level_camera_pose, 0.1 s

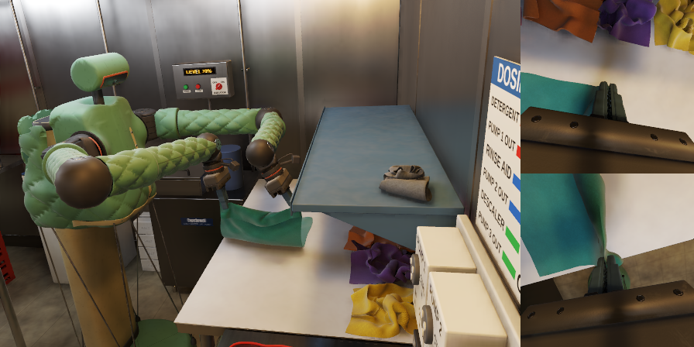R -161 579 1302, 19 98 -7, -28 -2 -96, 3. L 70 573 1231, 48 86 -15, -28 -1 -96, 3. Base. Camera 1646, -3 34 94, 100 8 0
R460645576519598493472498404003 L517643558548586485472499404003 B500500500

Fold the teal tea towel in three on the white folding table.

R458651569518598490471495404005 L516650550545588483470497405006
